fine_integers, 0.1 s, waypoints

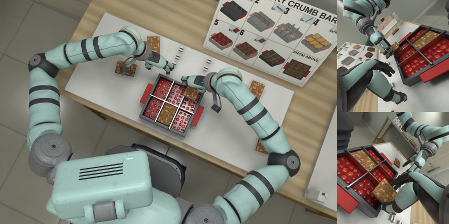R 467 -47 87, 0 -1 -100, 2 100 -1, 45, tips 13 11 104, 18 68 105, 4 68 105. L 481 97 86, -1 0 -100, -23 97 0, 57, tips 13 -4 104, 18 -74 105, 4 -74 105. Base. Camera 181 -77 1112, 16 7 -98, 41 -91 0
46745,-4704,8676,273,31383,-95,4514,1303,1056,10433,1774,6818,10530,356,6842,10496,48121,9742,8627,3673,-31118,-25,5674,1285,-442,10447,1788,-7368,10532,371,-7383,10481,0,0,0

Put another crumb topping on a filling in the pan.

43247,-120,8388,57,31420,-29,3084,1383,2478,10236,1755,5886,10434,359,6279,10409,55346,14892,7186,5733,-30860,-21,5725,1286,-409,10446,1785,-7389,10531,375,-7379,10481,34,91,10
